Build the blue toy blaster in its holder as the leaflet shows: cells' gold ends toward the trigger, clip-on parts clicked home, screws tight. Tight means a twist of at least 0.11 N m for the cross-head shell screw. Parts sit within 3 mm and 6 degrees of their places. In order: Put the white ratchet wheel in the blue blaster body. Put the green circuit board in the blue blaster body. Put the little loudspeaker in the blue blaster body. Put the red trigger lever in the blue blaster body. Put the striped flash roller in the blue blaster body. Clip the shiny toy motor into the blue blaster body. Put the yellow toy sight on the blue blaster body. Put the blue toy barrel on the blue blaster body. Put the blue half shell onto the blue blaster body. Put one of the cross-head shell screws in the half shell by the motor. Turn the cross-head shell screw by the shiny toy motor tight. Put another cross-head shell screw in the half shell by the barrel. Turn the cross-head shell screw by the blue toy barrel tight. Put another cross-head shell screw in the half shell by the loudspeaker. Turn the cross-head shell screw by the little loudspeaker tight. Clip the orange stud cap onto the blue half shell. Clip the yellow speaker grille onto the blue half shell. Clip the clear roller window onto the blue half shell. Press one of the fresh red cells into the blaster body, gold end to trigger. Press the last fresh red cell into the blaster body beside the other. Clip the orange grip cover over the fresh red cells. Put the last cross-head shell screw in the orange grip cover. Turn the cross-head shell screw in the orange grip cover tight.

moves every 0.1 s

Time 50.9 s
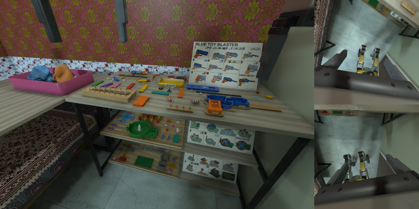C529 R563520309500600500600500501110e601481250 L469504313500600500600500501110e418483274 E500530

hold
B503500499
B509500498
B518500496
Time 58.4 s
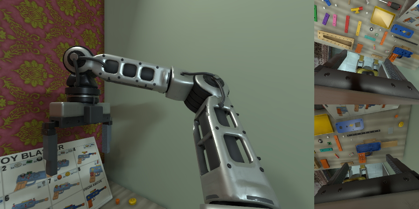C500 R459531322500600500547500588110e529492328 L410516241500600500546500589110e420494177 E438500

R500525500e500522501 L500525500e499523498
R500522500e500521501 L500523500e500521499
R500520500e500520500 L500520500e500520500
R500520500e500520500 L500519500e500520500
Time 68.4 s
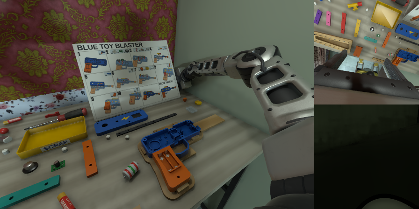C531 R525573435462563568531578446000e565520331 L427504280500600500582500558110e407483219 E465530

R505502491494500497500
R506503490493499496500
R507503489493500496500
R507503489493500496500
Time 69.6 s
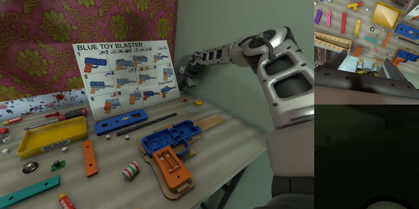C531 R534574421475586545543552426000e565511328 L427504280500600500582500558110e407483219 E465530

R506500490493500496500
R507501490493500496500
R507502489493500496500
R506501488494500497500
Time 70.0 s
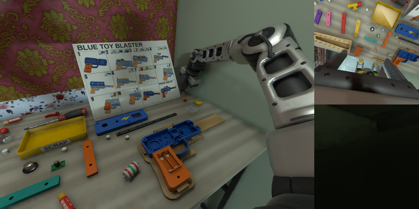C531 R536575416480591536546541421000e564510328 L427504280500600500582500558110e407483219 E465530

R505499488494500497500
R506499489493500496500
R506500490493500496500
R506501489493500496500
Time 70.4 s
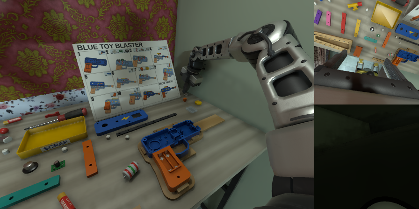C531 R539575411485595527548530417000e564508328 L427504280500600500582500558110e407483219 E465530

R507500489494500496500
R507499489494500496500
R506500489493500496500
R505500492495500497500
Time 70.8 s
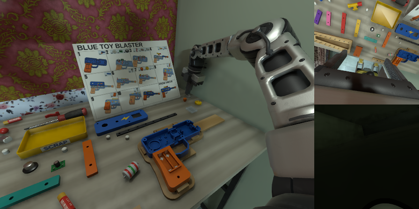C531 R542574407491598517549520415000e562508328 L427504280500600500582500558110e407483219 E465530

R503501494497500498500
R502500497498500499500
hold
hold
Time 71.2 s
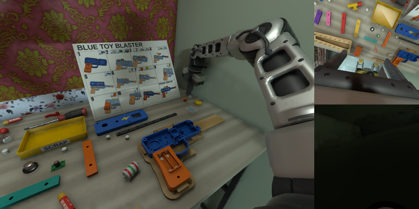C531 R543574406492599515549517415000e562507328 L427504280500600500582500558110e407483219 E465530

R499498501499500499500
R499495502497500498500
R499492500495500497500
R500491497493500497500
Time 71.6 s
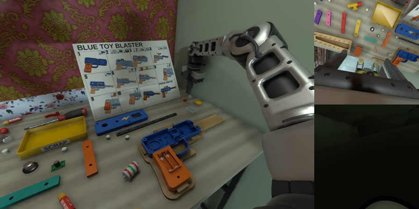C531 R542572406496599510550511414000e558509329 L427504280500600500582500558110e407483219 E465530

R501493496494500497500
R501496496497500498500
R501497497499500499500
hold
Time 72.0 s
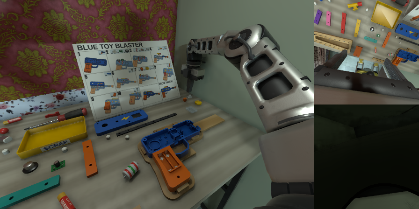C531 R543570404498600505550505414000e555510330 L427504280500600500582500558110e407483219 E465530

hold
hold
R501501498498500499528
R502503495496500499500
R502505495496500499500
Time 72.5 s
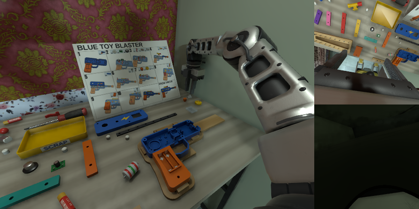C531 R543570403499600502550502413028e554511331 L427504280500600500582500558110e407483219 E465530

R502508496
R500510498499500499500
R500510499
R500508500
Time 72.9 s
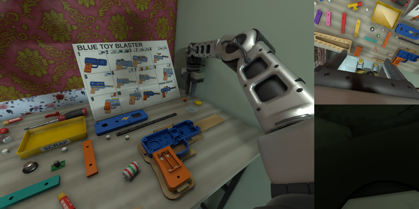C531 R543574402500600500550500413028e554512331 L426504280500600500582500558110e407483219 E465530

R501505500
R500502500
hold
hold
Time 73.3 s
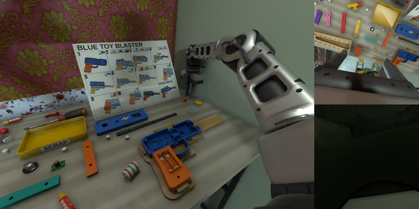C531 R543576402500600500550500413028e554513331 L427504280500600500582500558110e407483219 E465530

R500500500500500500496
hold
R500500500500500500496
hold
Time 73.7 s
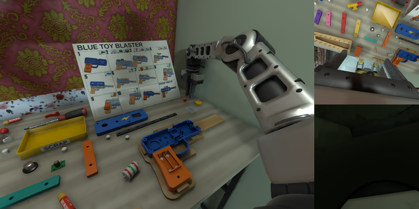C531 R543576402500600500550500413020e554513331 L427504280500600500582500558110e407483219 E465530

R500500500500500500496
hold
R500500500500500500496
hold
